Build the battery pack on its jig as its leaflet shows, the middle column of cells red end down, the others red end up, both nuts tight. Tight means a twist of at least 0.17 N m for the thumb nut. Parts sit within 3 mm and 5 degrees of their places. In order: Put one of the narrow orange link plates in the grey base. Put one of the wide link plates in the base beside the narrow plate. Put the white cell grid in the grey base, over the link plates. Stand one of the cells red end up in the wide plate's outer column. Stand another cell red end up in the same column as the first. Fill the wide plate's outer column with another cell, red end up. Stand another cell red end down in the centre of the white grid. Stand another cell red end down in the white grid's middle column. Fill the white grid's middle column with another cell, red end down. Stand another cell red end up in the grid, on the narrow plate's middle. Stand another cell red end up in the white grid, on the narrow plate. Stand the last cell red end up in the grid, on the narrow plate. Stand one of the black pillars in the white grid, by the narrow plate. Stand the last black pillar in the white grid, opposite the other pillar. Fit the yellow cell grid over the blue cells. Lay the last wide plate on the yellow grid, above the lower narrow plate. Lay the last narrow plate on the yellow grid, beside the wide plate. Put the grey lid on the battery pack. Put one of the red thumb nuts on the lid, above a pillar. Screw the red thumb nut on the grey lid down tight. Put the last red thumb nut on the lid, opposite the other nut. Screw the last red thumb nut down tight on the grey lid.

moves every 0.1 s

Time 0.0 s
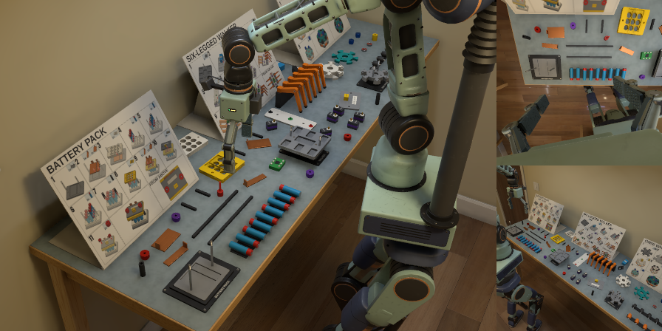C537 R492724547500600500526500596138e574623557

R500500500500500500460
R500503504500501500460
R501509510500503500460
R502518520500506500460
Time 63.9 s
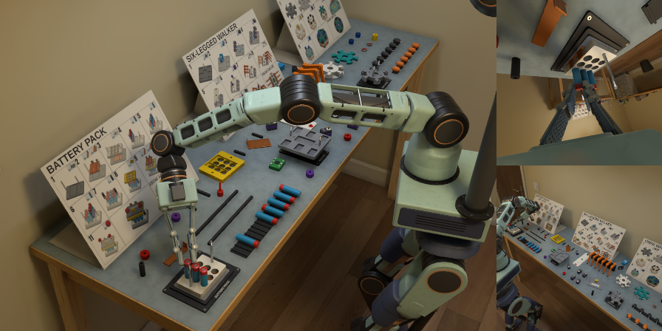C537 R461773510519561423597501524017e527692557

R500500499500500500510
R500500500500500500504
R500500500
hold
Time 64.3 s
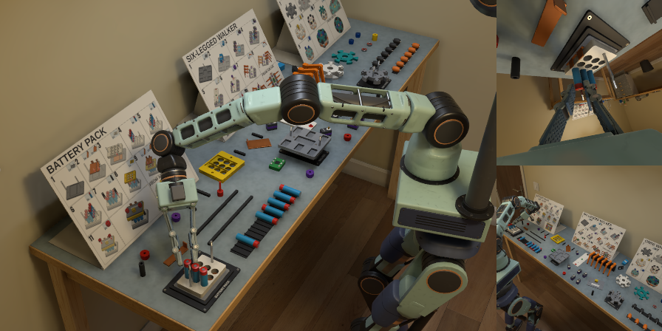C537 R461773510519561423597501524021e527692557

R500495500
R500485500
R501473501500499500500
R504464504500498500500
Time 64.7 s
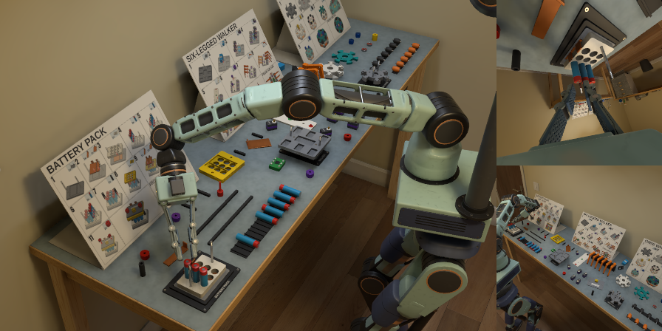C537 R461767510519561423597501525021e528688557

R509467513501495501500
R517478524502491502500
R524494534504487502500
R529505541505484502500e502494504
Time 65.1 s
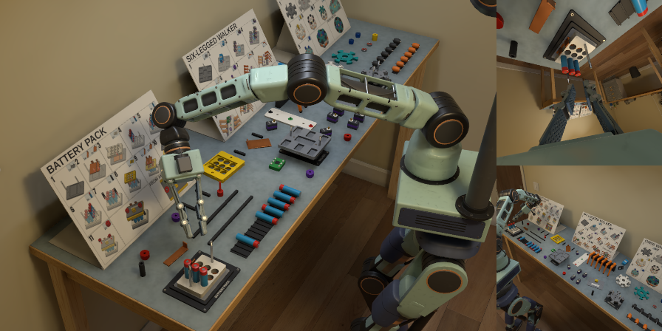C537 R468757520526565428593503536021e530679559

R531512544504482502500e501499504
R532515544504482503500
R532517545505482503500
R532517545505481502500
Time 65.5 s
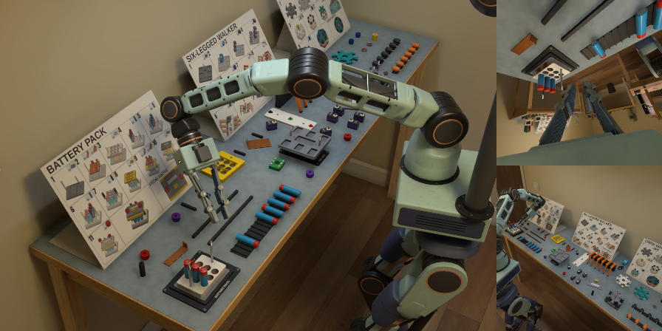C537 R482763539539570441581504559021e531676561

R532518545505482502500
R532519545506482503500
R530518543505482503500e503495496
R527520540505484502500
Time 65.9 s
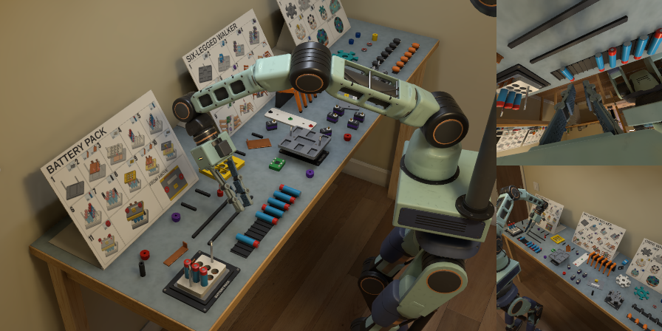C537 R495770558549576458563503578021e532674562

R522520531504487501500
R515516521503491501500
R508510511502495501500
R503505504
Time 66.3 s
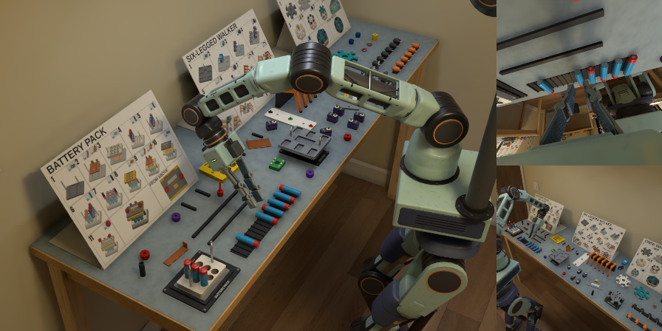C537 R502777568553578468552501586021e532674562

hold
hold
hold
R500506500
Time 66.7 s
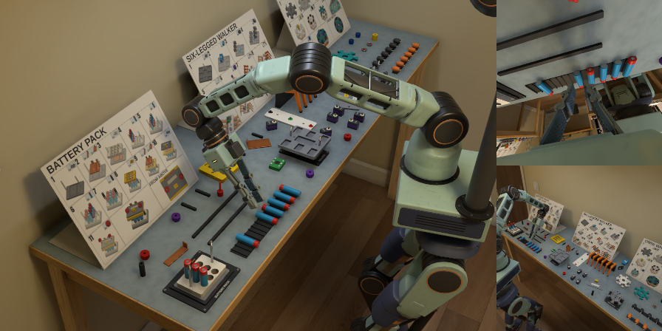C537 R502777568553579468551500586021e532674561

R500513500
R500519500
R500522500
R500518500
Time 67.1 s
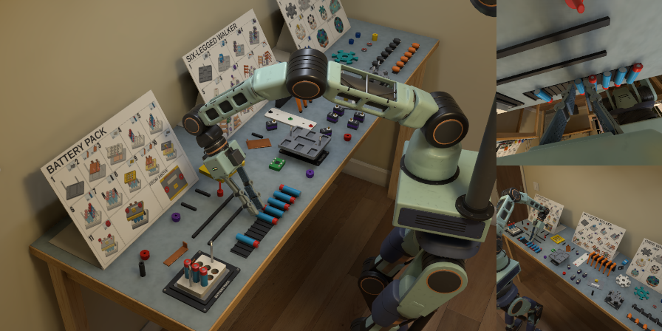C537 R502785568553578468551500586021e530678562

R499510500
R499505500
hold
hold
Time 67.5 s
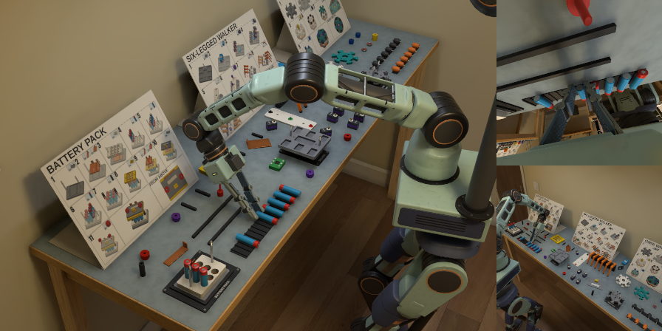C537 R502788568553578468551500586021e530680562

R501499501500500500479
hold
R500500500
hold
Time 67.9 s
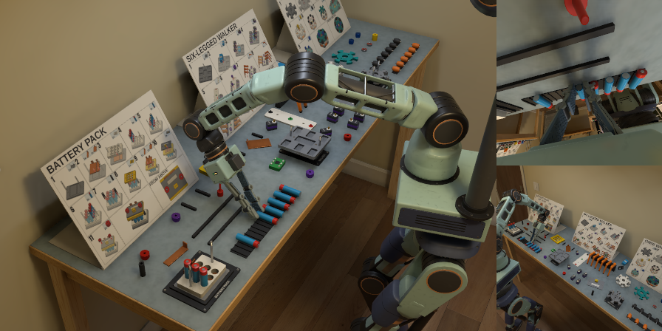C537 R502788568553578468551500586017e530680562

hold
hold
R500492500
R500483500
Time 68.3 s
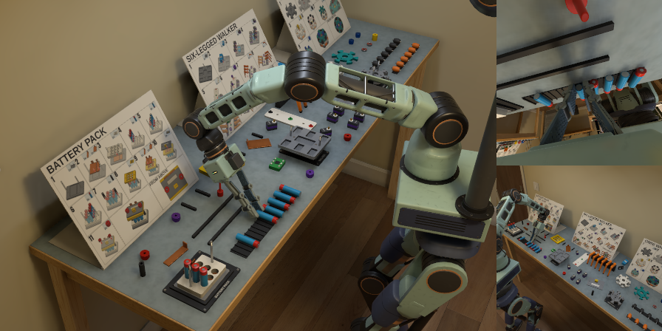C537 R502786568553579468551500586017e530679562

R499470499500500501500
R498462497500498502500e512475493
R497465493499495506500e514472490
R494474488497493509500e516473490
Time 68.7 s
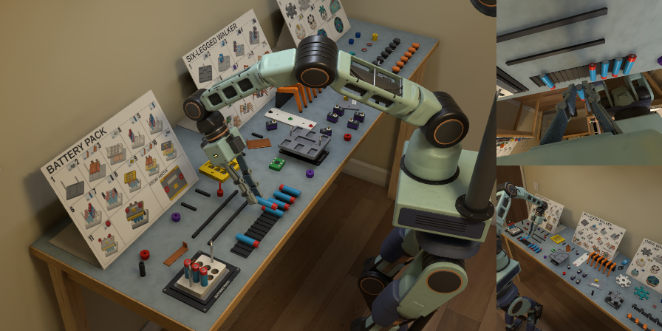C537 R501771566548582470547505588017e535669560

R492482485497491512500
R490487483496489514500
R490489482496489515500
R490490483496489515500
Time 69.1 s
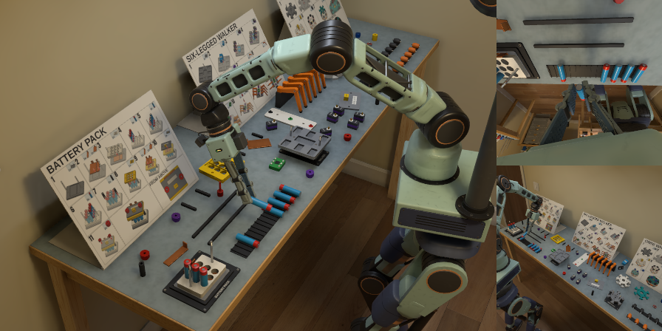C537 R497766559535589471530518594017e542658556

R490490483496489515500
R490490482496489515500
R490489482496489515500
R490489482496489516500
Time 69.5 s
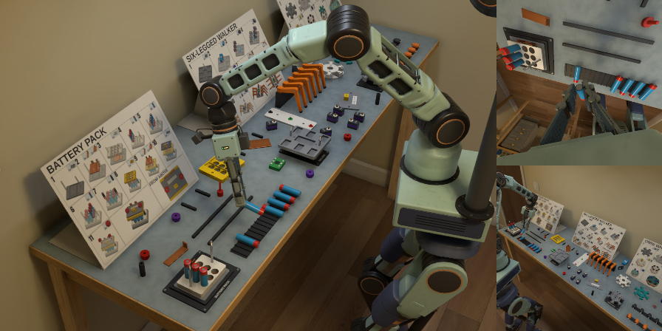C537 R492761551519594470508528596017e550649555

R490489482496489515500
R490489481496489515500
R490489482497489515500
R490489482497489515500
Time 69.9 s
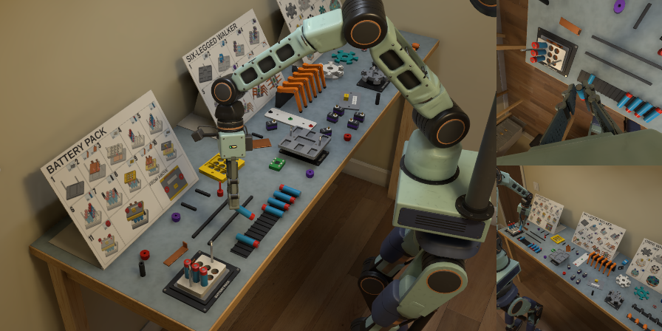C537 R488757543502594467485533593017e558642555

R490489482496489515500
R490489482496489515500
R490489483496489515500
R490489482496489516500
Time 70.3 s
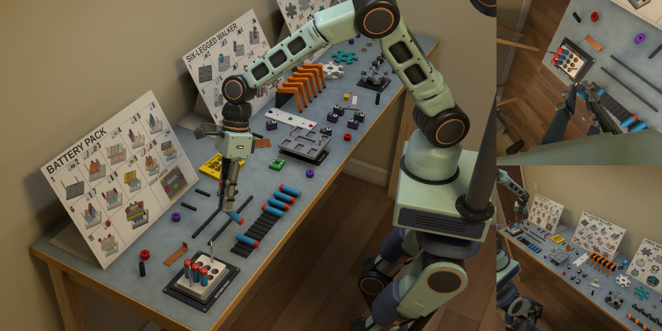C537 R484752535486591461462532587017e564637558

R490489482496489516500
R490489482496489515500
R490490482495489515500
R490490482495489515500e504497507
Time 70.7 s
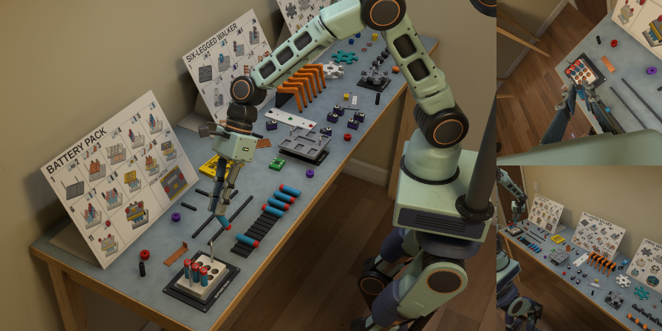C537 R479748527473584452441526577017e567635562

R491493482496489515500
R490496481496489516500
R490499482496489516500
R490500483496489515500
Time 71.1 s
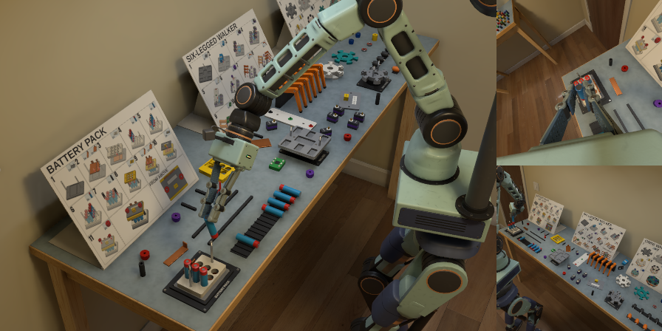C537 R475746519464573442425514564017e566635565

R491504482496489515500
R492510484496490514500
R493519487497492512500
R495527491498494508500
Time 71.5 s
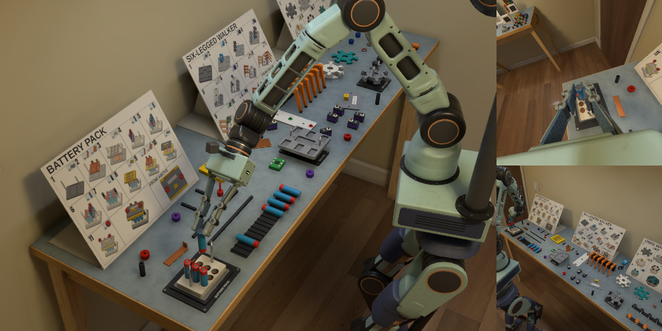C537 R472752512460563434415502553017e558641571

R497535495499497504500
R499537499500499502500
R500530501
R501519500
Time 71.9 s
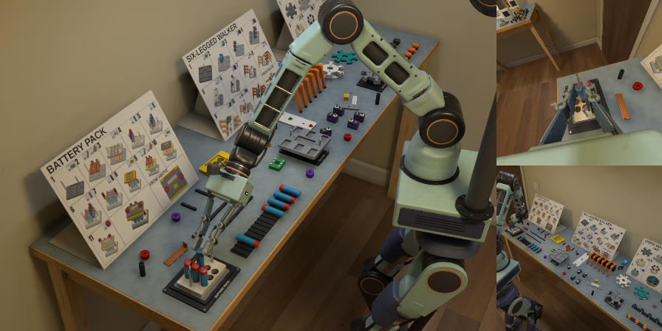C537 R471766512459561432414500552017e549650574

R501509500
hold
hold
hold
R500501499
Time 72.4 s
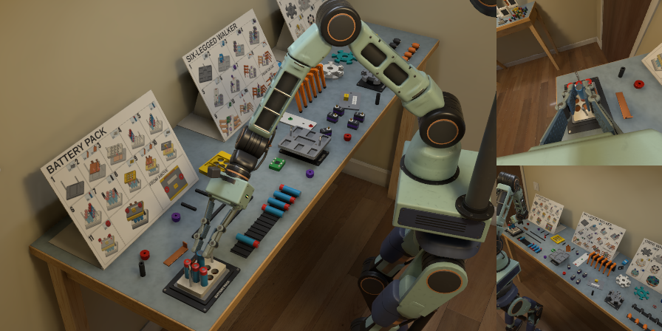C537 R471767512459562433414500552017e547651574

R500503500
R500505500
R500507500
R500509500
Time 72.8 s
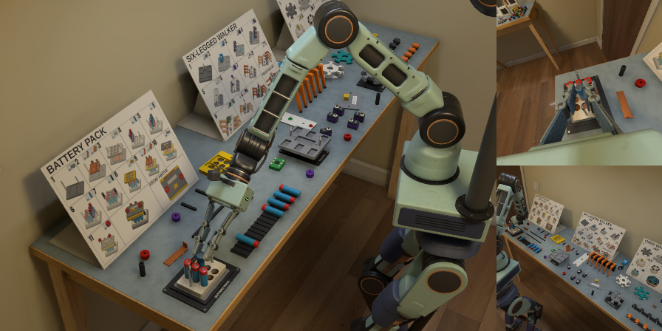C537 R471770511459562433414500551017e546653574

R500509500
R500507500
R500505500
R500503500
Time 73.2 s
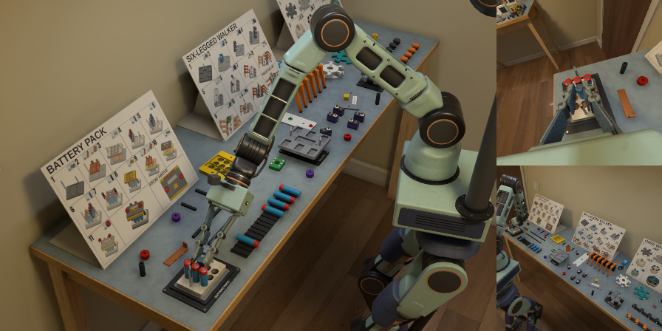C537 R471773511459562433414500552017e544655574

hold
hold
R500501500501500500510
R500501500501500500504
hold
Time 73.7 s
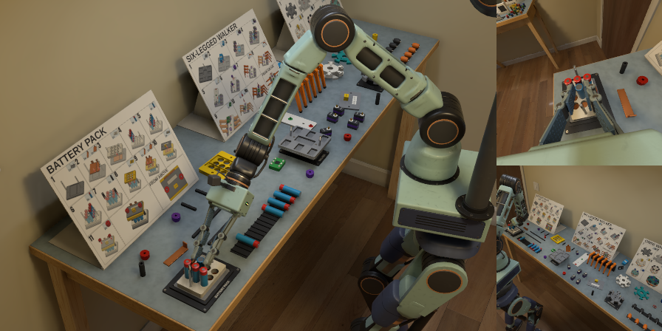C537 R471773511459562433414499552021e544655574

hold
R500494500
R500485500
R501474501500501499500
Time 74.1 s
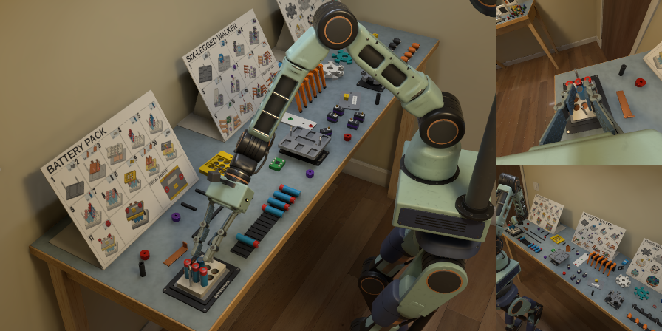C537 R471769512459562433414499552021e546653574

R503466503500502497500
R505468508501504494500
R507480514502506491500
R509491519503508488500
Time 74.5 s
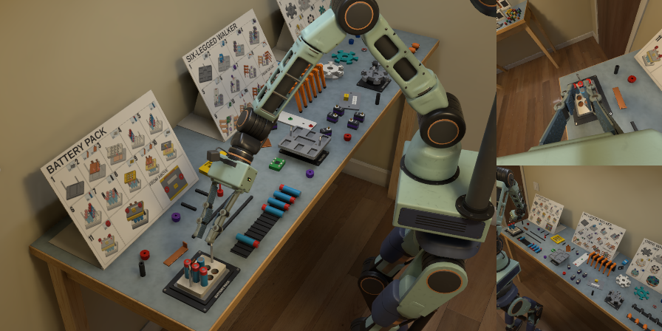C537 R474757516461568438419507558021e556643572

R511498522503510486500
R513502522504511484500
R513505523504512484500
R512506523504511484500
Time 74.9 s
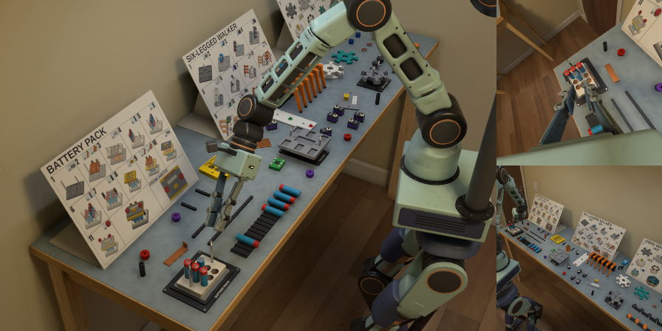C537 R479758526468579448433520572021e561638568

R513507523504511484500
R512507523504511484500
R513507523504512484500
R513507523504511484500
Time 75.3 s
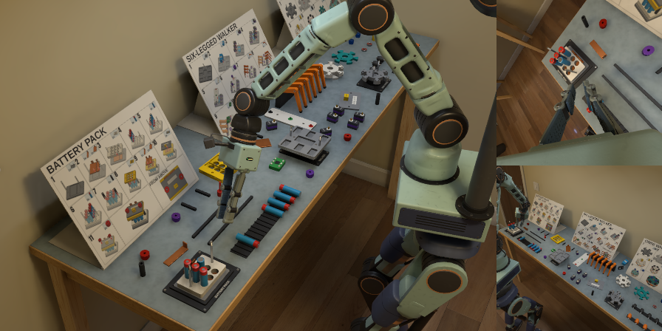C537 R485761536480588457453530583021e562638563

R513507522504511484500e495504487
R512507523504511484500
R513508523504511484500
R513508523504512485500
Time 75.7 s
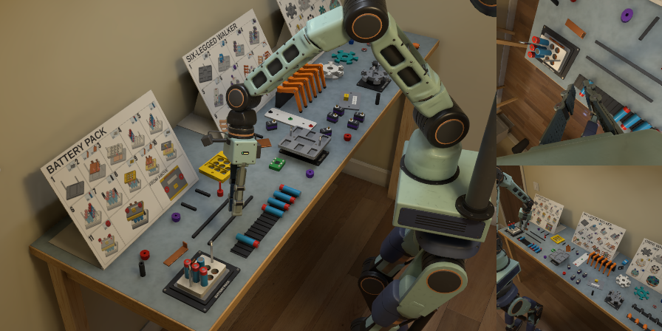C537 R491764547495593464475533591021e559640559

R513507523504512485500
R513507523504511484500
R512507523504511484500
R513507523504511484500
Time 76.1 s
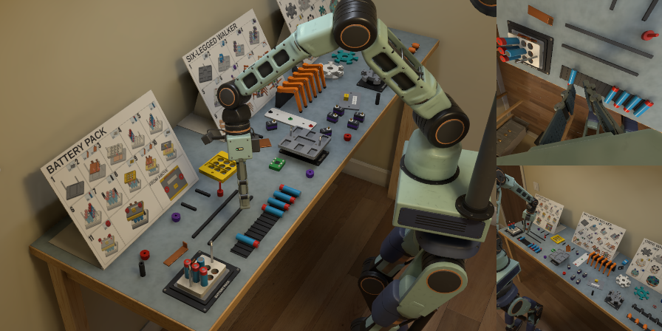C537 R496767557511595469499531595021e554644558

R513506523504511484500
R513507523504511485500
R513507522504511485500
R513506523504511485500e482520501
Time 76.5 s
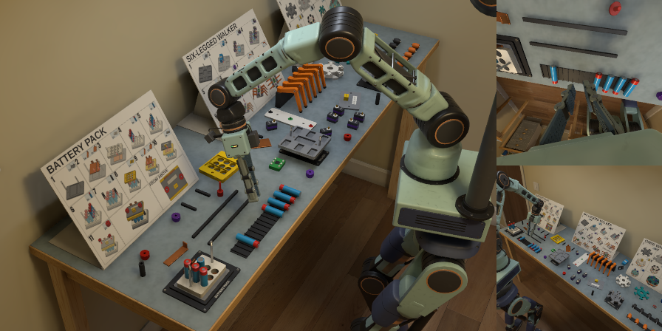C537 R502770567528592472521523595021e547651559

R513506522504511484500
R513507522504511484500
R512507523504511485500
R512508522503511485500
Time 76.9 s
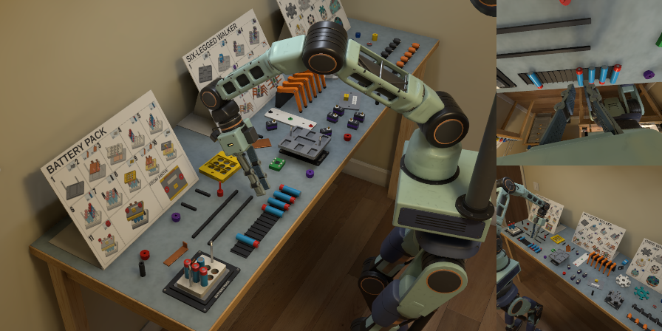C537 R507773577544585471541510591021e540661561

R511510520503510486500
R509511516503508489500
R506510510502505493500
R504507505501502497500
